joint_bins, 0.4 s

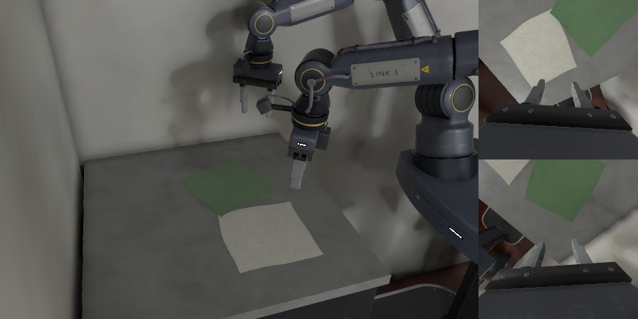R joints -2 30 -10 73 -16 76 -54, 534 -310 1040, 0 0 -100, 78 -62 0, 53. L joints -32 50 0 66 -16 72 4, 531 -52 1017, 4 -6 -100, -54 -84 3, 53. Torso joints 513. Camera 855 583 1506, -25 -80 -55, -96 29 1

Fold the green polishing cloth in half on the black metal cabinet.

138 166 142 83 124 135 71 124 129 164 137 80 123 136 91 124 128
